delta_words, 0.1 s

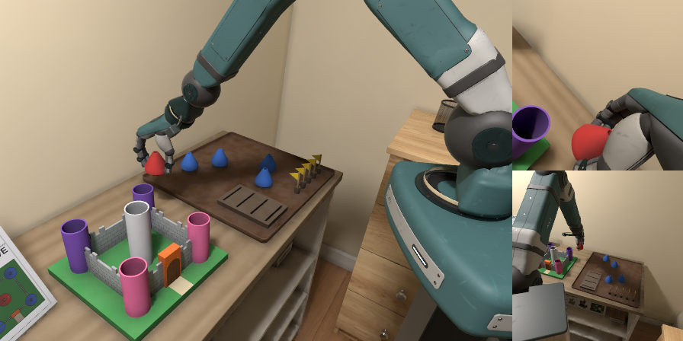R -198 424 708, 0 100 2, -91 -1 42, 47, tips 15 15 124, 21 77 125, 4 75 125. Base. Camera 557, 4 51 86, 100 -9 0

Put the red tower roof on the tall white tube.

R right 4 up 30 near 67 ccw 6 close 15t500505499i500497499m500498499 B500500500
